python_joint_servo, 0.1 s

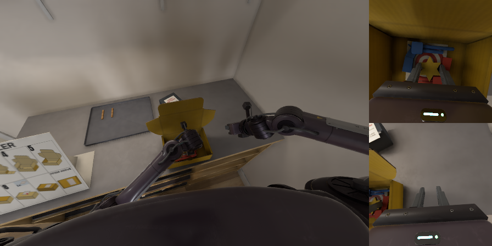R joints 41 91 -64 133 -39 -32 -69, 435 -300 915, 57 5 -82, 9 -100 -1, 30. L joints 12 3 -52 103 -17 -99 -106, 390 -67 832, 28 2 -96, 8 -100 0, 47. Torso joints 740. Base. Head -9 54. Camera 124 -13 1441, 57 -9 -81, -15 -99 0
right.servo_j([0.719, 1.580, -1.114, 2.318, -0.680, -0.556, -1.197])
right.gripper.move(0.030)
left.servo_j([0.206, 0.053, -0.909, 1.794, -0.305, -1.723, -1.848])
left.gripper.move(0.047)
torso.move(0.740)
base.move(0.000, 0.000, 0.000)
head.move(-0.150, 0.950)

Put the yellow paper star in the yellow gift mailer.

right.servo_j([0.720, 1.580, -1.113, 2.318, -0.683, -0.555, -1.195])
left.servo_j([0.199, 0.052, -0.900, 1.789, -0.307, -1.720, -1.855])
left.gripper.move(0.043)
